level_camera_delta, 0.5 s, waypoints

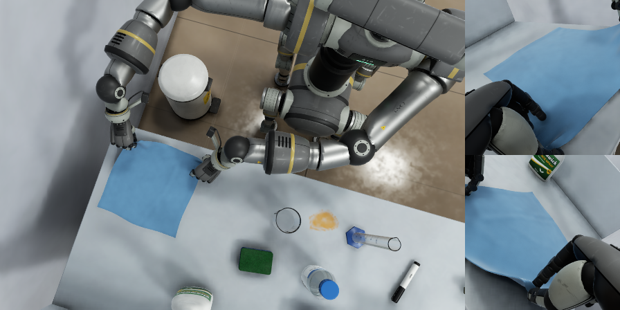R -293 1005 213, 0 100 -4, 4 -4 -100, 0, tips 13 31 104, 14 43 105, 5 38 55, -9 35 49, -18 35 45. L -101 1046 150, -26 93 27, 64 -4 76, 25, tips 13 -13 104, 13 -64 105, 5 -37 62, -8 -34 56, -18 -33 49. Camera 1059, 0 99 17, 100 0 0

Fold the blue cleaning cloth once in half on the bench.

R506500502500500500501t500506498i501494498m500500500r501499500l500500500 L510502500497500495502t500500500i499495501m500500500r500500500l500500500
